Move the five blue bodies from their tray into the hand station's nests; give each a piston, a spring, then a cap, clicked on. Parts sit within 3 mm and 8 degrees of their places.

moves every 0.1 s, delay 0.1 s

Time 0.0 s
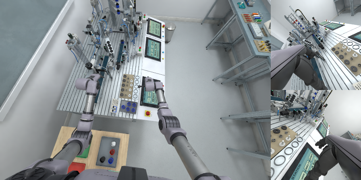C569 R524716348501600500511500599096t515488623i526605624m505606625r484606622l460602603e542634252 L422683337500600500489500401096t515512623i526395624m505394625r484394622l460398603e422648234

hold
R505498500501501500500
R513496500504502499500
R523494498506503497500
R530490495508504497500
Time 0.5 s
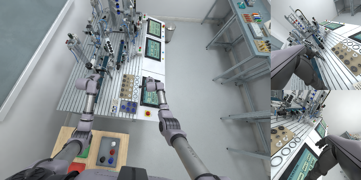C569 R529714348503600505514495599096t515488623i526605624m505606625r484606622l460602603e543637247 L422683337500600500489500401096t515512623i526395624m505394625r484394622l460398603e422648233

R535484492510504496500
R536480488512504495500
R535477485512503494500
R533473482511503494500
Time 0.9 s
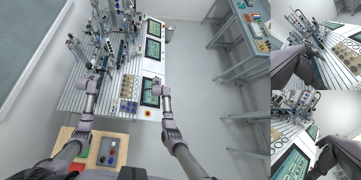C569 R543707345509598519518480596096t515488623i526605624m505606625r484606622l460602603e546644236 L422683337500600500489500401096t515512623i526395624m505394625r484394622l460398603e422648234

R528470480511502494500
R525467477511502494500
R520466476511501494500
R516466476510500494500
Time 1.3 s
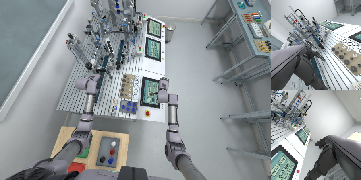C569 R556691335519591536518461590096t515488623i526605624m505606625r484606622l460602603e552651214 L422683337500600500489500401096t515512623i526395624m505394625r484394622l460398603e422648234

R512465475509499495500
R509463474509499495500
R506466476508499495500
R503471480507499496500
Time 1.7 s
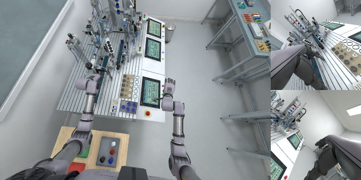C569 R560676325525584548513448584096t515488623i526605624m505606625r484606622l460602603e555652200 L422683337500600500489500401096t515512623i526395624m505394625r484394622l460398603e422648234

R502477485505499497500
R501485490503499498500
R500492494
R500497498501500500500
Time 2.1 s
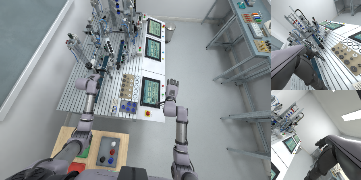C569 R561668320527581553510443582096t515488623i526605624m505606625r484606622l460602603e557651194 L422683337500600500489500401096t515512623i526395624m505394625r484394622l460398603e422648234

hold
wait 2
B501499501
B502496503
B504491507
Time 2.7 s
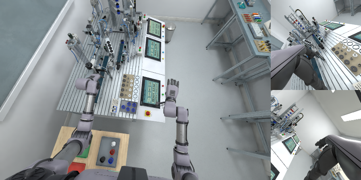C569 R561668320527580553510443581096t515488623i526605624m505606625r484606622l460602603e558651194 L422683337500600500490500401096t515512623i526395624m505394625r484394622l460398603e423648234

B507487511
B510482514
B512478518
B514474521
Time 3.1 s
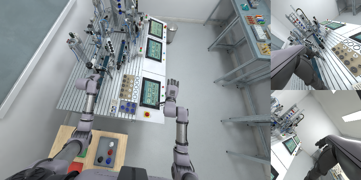C569 R567673319526580553510443581096t515488623i526605624m505606625r484606622l460602603e566656194 L428688335500600500490500400096t515512623i526395624m505394625r484394622l460398603e431652232

B516470524
B519466528
B521463531
B522460533
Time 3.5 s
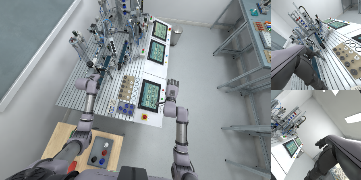C568 R566668325526580554509443581096t515488623i526605624m505606625r484606622l460602603e567651200 L427683339500600500491500400096t515512623i526395624m505394625r484394622l460398603e431647235

B524457536
B526453538
B529450541
B530449542
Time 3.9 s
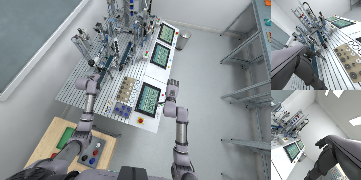C569 R563669322526580554508443581096t515488623i526605624m505606625r484606622l460602603e566653198 L424684335500600500492500400096t515512623i526395624m505394625r484394622l460398603e430649232

B531446545
B532444547
B534440550
B535439550
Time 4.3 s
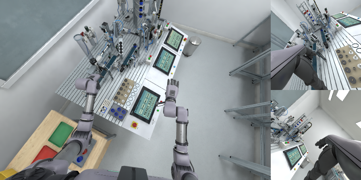C569 R564671327525580554508443582096t515488623i526605624m505606625r484606622l460602603e568654203 L425686339500600500493500400096t515512623i526395624m505394625r484394622l460398603e431650236

B536438551
B536438551
R499500500 B537438552
B538436554
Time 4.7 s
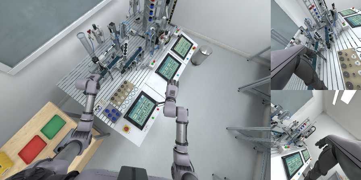C569 R567670324526580554509443581096t515488623i526605624m505606625r484606622l460602603e570653201 L428685338500600500492500400096t515512623i526395624m505394625r484394622l460398603e434649235

B537436553
B538435554
B538435554
B537436553
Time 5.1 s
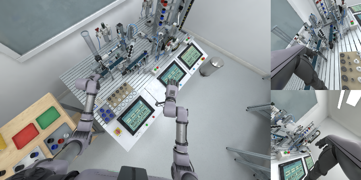C568 R564670330525580554507443582096t515488623i526605624m505606625r484606622l460602603e569654207 L424686341500600500494500400096t515512623i526395624m505394625r484394622l460398603e432650238

B536437552
B536438552
B535441550
B535441549
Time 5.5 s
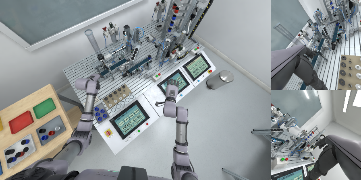C569 R566669326525580554508443582096t515488623i526605624m505606625r484606622l460602603e570652202 L427684339500600500493500400096t515512623i526395624m505394625r484394622l460398603e434648235

B533442547
B531445545
B530448544
B528451541
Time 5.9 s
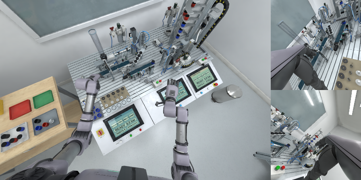C569 R571664325526580554508443581096t515488623i526605624m505606625r484606622l460602603e573648200 L431680338500600500492500400096t515512623i526395624m505394625r484394622l460398603e436644234

B527452540
B525455537
B523459534
B522462531
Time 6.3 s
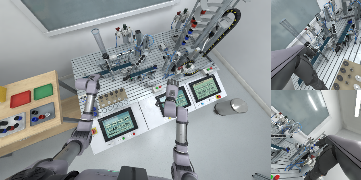C569 R566670324526580554508443581096t515488623i526605624m505606625r484606622l460602603e568653199 L427685337500600500492500400096t515512623i526395624m505394625r484394622l460398603e432649234

B519466527
B517469525
B514474522
B512478518
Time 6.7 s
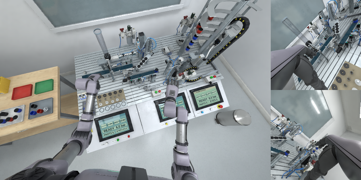C569 R565669322527580553510443581096t515488623i526605624m505606625r484606622l460602603e563652196 L426684338500600500490500401096t515512623i526395624m505394625r484394622l460398603e428649234

B509482515
B507486512
B505490508
B503495504
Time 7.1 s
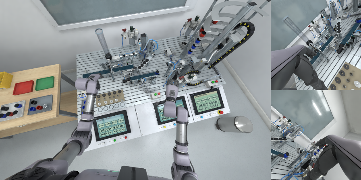C568 R563670325526580554509443581096t515488623i526605624m505606625r484606622l460602603e561653198 L424685340500600500491500400096t515512623i526395624m505394625r484394622l460398603e426650236

hold
hold
hold
hold
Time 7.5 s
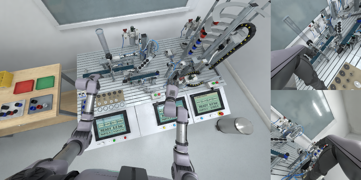C568 R562670324527580553510443581096t515488623i526605624m505606625r484606622l460602603e559653197 L423685340500600500490500401096t515512623i526395624m505394625r484394622l460398603e424650236

hold
Lr501507501l500501500
Lr503533498l504518506
Lr505560474l510548499
Lr504552453l512560473
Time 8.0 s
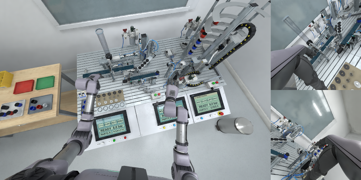C568 R562670324527580553510443581096t515488623i526605624m505606625r484606622l460602603e559653197 L423685340500600500490500401096t515512623i526395624m505394625r487433616l466422609e425650236

Lr501527452l507539454
Lr500506475l502513461
hold
Lr500500495l500500495
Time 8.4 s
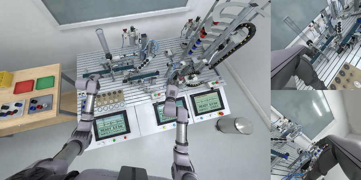C568 R562670324527580553510443581096t515488623i526605624m505606625r484606622l460602603e559653197 L423685340500600500490500401096t515512623i526395624m505394625r489460570l473462562e425650236

L497500498500501500500l500500498
L490500493500502500500
L482500487500504500500
L474500482500507500500
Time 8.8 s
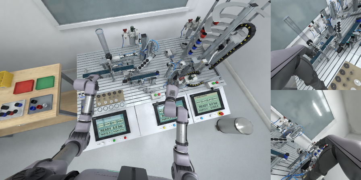C568 R562670324526580553510443581096t515488623i526605624m505606625r484606622l460602603e560653197 L419685337500600500487500401096t515512623i526395624m505394625r489460566l473462560e419649233

L468500479501508500500
L463500475501509499500
L460500472500510499500
L460500473500510499500
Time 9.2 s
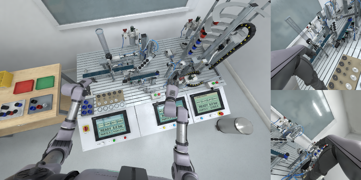C568 R562670324526580553510443581096t515488623i526605624m505606625r484606622l460602603e560653197 L404685326500600501473501404096t515512623i526395624m505394625r489460566l473462560e395641222

L460500473501510499500
L460500473501510499500
L459501472500510500500
L459502472500510500500
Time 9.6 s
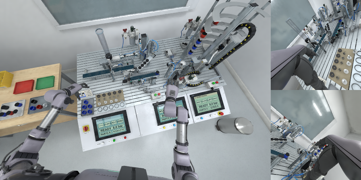C568 R562670324526580553510443581096t515488623i526605624m505606625r484606622l460602603e560653197 L387685314500600502459502409096t515512623i526395624m505394625r489460566l473462560e371618213

L463504475500509499500
L468507479500508499500
L478510486500505499500
L487511491500503500500
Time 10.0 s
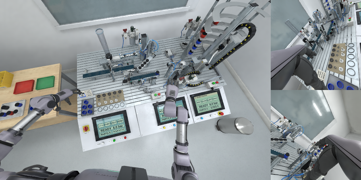C568 R562670324526580553510443581096t515488623i526605624m505606625r484606622l460602603e560653197 L374688305501600502449503414096t515512623i526395624m505394625r489460566l473462560e361600214

L495509496
L499505499
hold
hold
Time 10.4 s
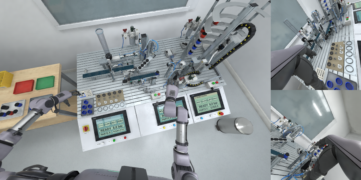C568 R562670324527580553510443581096t515488623i526605624m505606625r484606622l460602603e559653197 L372691304501600502448502415096t515512623i526395624m505394625r489460566l473462560e362602214

hold
R500501500 L501501500
R500505500e500505500 L501504500e500504500
R500511500e500511500 L500510500e499509501
R500516500e500517500 L500516499e499515501
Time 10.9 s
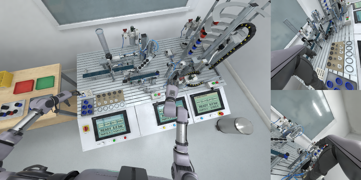C568 R562671324527580553510443581096t515488623i526605624m505606625r484606622l460602603e559655197 L372692304501600502448502415096t515512623i526395624m505394625r489460566l473462560e362605214

R500520500e500520500 L500521500e501522500
R500525500e499521499 L500526500e503529499
R500525500e499521499 L500526500e503528499
R500523500e500521500 L500523500e502525500
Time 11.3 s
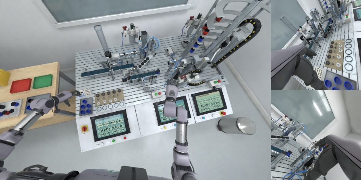C569 R561671322527580553511443581096t515488623i526605624m505606625r484606622l460602603e556654195 L371692305501600502446502416096t515512623i526395624m505394625r489460566l473462560e360606214

R500520500e500521500 L499519501e499519501
R500522500e500521500 L500521500e500521500
R500520500e500521500 L500521500e500520500
R500520500e500521500 L500521500e499520500
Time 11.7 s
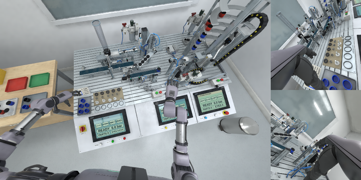C568 R563672323527580553510443581096t515488623i526605624m505606625r484606622l460602603e559655196 L373693304501600502447502415096t515512623i526395624m505394625r489460566l473462560e363607213

R500520500e500521500 L500520500e499520501
R500521500e500521500 L500520500e500520500
R500520500e500520500 L500520500e500520500
R500521500e500520500 L500521500e501522500
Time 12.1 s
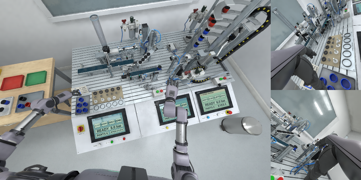C569 R562672319526580553510443581096t515488623i526605624m505606625r484606622l460602603e559655193 L372693299501600502448502415096t515512623i526395624m505394625r489460566l473462560e363606208

R500520500e500520500 L500520500e500521500
R500519500e500520500 L500519500e499518501
R500520500e500521500 L500520500e499520500
R500521500e500521500 L500521500e499520500
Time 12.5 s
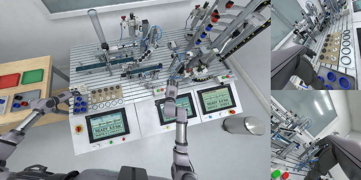C569 R564673319527580553511443581096t515488623i526605624m505606625r484606622l460602603e560656192 L374693301501600502447502415096t515512623i526395624m505394625r489460566l473462560e364607210

R500517500e501520500 L500517500e497515501
R500512500e501518501 L500512500e495508502
R500505500 L500505500
hold
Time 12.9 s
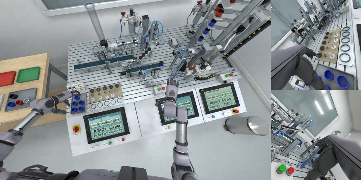C569 R562667322527580553511443581096t515488623i526605624m505606625r484606622l460602603e558651196 L372688305501600502447502415096t515512623i526395624m505394625r489460566l473462560e360599215

hold
hold
hold
L499507500t500499500i500501500m500501500
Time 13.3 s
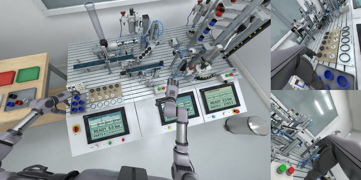C569 R562666322527580553511443581096t515488623i526605624m505606625r484606622l460602603e558649196 L372687305501600502447502415096t515512623i526395624m505394625r489460566l473462560e360598215

L499516500t500496501i500504501m500504500
L501526500t500493501i499507501m500508500
L501531500t500491501i499509501m500510500
L501528500t500490500i499509500m500510500
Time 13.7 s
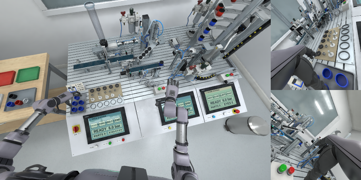C569 R562666322527580553511443581096t515488623i526605624m505606625r484606622l460602603e557649196 L372693305501600502447502416094t515508624i525399625m505398625r489460566l473462560e365607214

L500523500500500500500t500490500i499509500m500510500
L500515500t500490500i499510500m500510500
L500508500t500489500i499510500m500511500
L499504499t500494500i499509500m500505500
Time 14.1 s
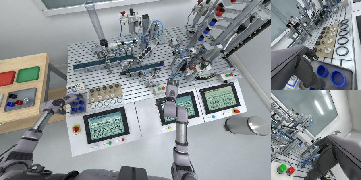C569 R562666322527580553511443581096t515488623i526605624m505606625r484606622l460602603e557649196 L372703305502600502446503416065t515493624i524414626m505413625r489460566l473462560e372618215

Lt500496500i500503500m500505500
Lt500496500i500503500m500504500
Lm500502500
Lt500486499i499509499m500507499r500500498l500500498
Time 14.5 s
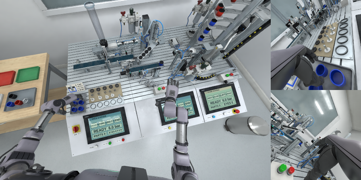C569 R562666322527580553511443581096t515488623i526605624m505606625r484606622l460602603e557649196 L372704305502600502447502416052t515487624i523420626m505420625r489460566l473462560e372618215

Lt500499500i500500499m500501500r500500501l500501500
Li500498500r500500501
Ll500500501
hold
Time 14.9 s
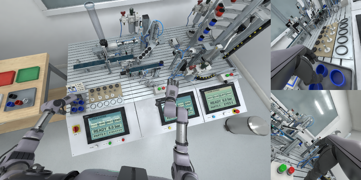C569 R562666322527580553511443581096t515488623i526605624m505606625r484606622l460602603e557649196 L372704305501600502447502416047t515484624i523422625m505422625r489460566l473463559e372618215

L499500498
L498501496
L497501496
L498502497
